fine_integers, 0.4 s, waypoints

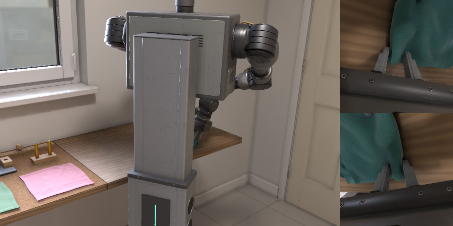R 432 53 19, -12 27 -96, 84 -48 -24, 28. L 484 149 19, -27 -1 -96, -84 48 24, 31. Base. Camera -1161 -406 697, 89 33 -31, 35 -93 3
43157,5276,1878,-24716,-14041,-427,2762,48353,14851,1888,14748,-24900,-1961,3116,0,0,0

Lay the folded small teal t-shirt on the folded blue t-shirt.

42895,5404,1754,-24478,-13844,-127,2223,48014,15053,1752,14667,-24689,-2437,2524,-3,0,2
